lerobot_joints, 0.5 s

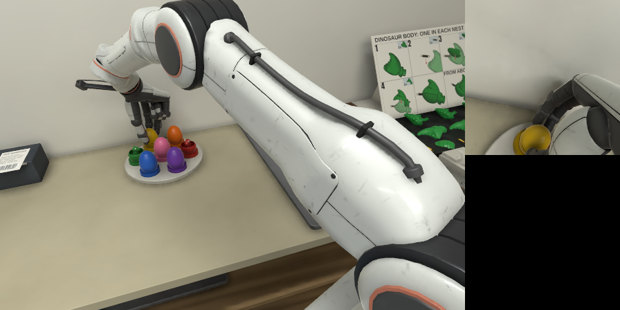R joints -3 62 49 -51 57 52, 898 -46 67, 0 0 -100, 71 -71 0, 36, tips 22 36 177, 34 93 178, 9 94 178, -15 61 80, -31 59 73. Torso joints 494. Base. Camera 42 215 521, 70 -47 -55, -59 -81 -6
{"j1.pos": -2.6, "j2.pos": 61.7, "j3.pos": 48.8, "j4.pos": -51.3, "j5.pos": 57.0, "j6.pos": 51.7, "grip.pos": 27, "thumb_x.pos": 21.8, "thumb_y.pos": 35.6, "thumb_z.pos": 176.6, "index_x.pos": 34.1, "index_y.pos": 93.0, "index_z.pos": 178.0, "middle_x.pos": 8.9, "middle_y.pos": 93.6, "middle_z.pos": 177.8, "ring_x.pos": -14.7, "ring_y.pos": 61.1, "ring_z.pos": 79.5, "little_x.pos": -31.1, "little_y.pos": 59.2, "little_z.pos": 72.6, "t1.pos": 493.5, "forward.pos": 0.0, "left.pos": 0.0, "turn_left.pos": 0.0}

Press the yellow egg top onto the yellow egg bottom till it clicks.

{"j1.pos": -2.7, "j2.pos": 61.8, "j3.pos": 48.6, "j4.pos": -51.4, "j5.pos": 57.0, "j6.pos": 51.7, "grip.pos": 16, "thumb_x.pos": 23.3, "thumb_y.pos": 49.5, "thumb_z.pos": 173.5, "index_x.pos": 32.9, "index_y.pos": 86.3, "index_z.pos": 176.3, "middle_x.pos": 8.7, "middle_y.pos": 87.9, "middle_z.pos": 175.8, "ring_x.pos": -15.1, "ring_y.pos": 61.6, "ring_z.pos": 79.1, "little_x.pos": -30.3, "little_y.pos": 58.9, "little_z.pos": 73.1, "t1.pos": 493.4, "forward.pos": 0.0, "left.pos": 0.0, "turn_left.pos": 0.0}
